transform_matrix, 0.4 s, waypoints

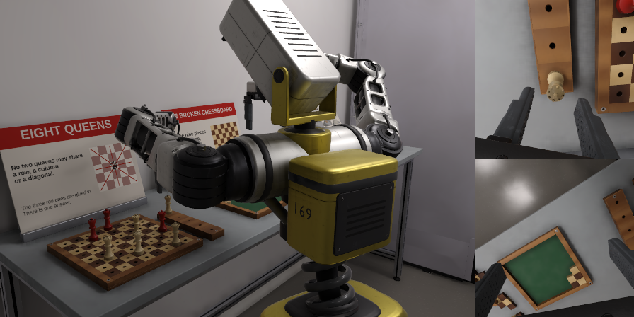R 387 -154 314, 0 0 -100, 0 100 0, 110. L 585 81 106, 0 -1 -100, 0 100 -1, 44. Base. Camera -553 506 488, 83 -50 -23, -51 -86 0
right matrix: -1.000 0.000 0.000 0.387 0.000 1.000 0.000 -0.154 0.000 0.000 -1.000 0.314; gripper: 0.110
left matrix: -1.000 0.001 -0.002 0.585 0.001 1.000 -0.008 0.081 0.002 -0.008 -1.000 0.106; gripper: 0.044
base: 0.000 0.000 0.000

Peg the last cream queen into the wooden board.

left matrix: -1.000 0.000 0.001 0.586 0.000 1.000 -0.007 0.081 -0.001 -0.007 -1.000 0.066
